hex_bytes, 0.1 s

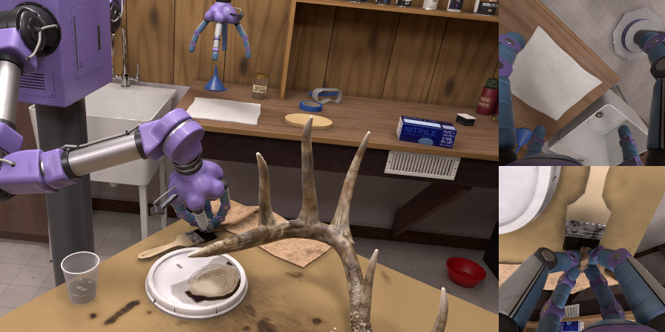R -47 550 889, 25 92 30, -12 -28 95, 7, tips 0 -11 178, 14 3 179, 1 15 180, -13 0 180. L -87 286 1712, 0 100 0, -10 0 -100, 195, tips 0 110 179, 110 0 179, 0 -110 179, -110 0 179. Camera 583, 4 41 91, 100 -9 0

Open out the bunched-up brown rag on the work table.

800800800800800800FFF8007498598C77FF8837FC8C6886731800885800800800800800800000800800800800800800800800800800800800
